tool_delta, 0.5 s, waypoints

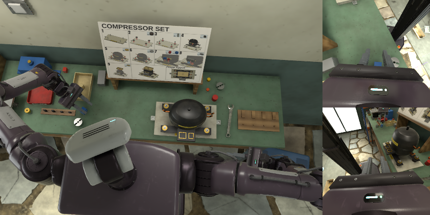R 274 1149 171, -88 40 23, 26 0 97, 24. L -349 1261 426, 59 74 -33, -50 0 -87, 37. Base. Camera 1339, 0 95 32, 100 0 0

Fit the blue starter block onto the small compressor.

R500500500 L467508489497499502500 B500500500
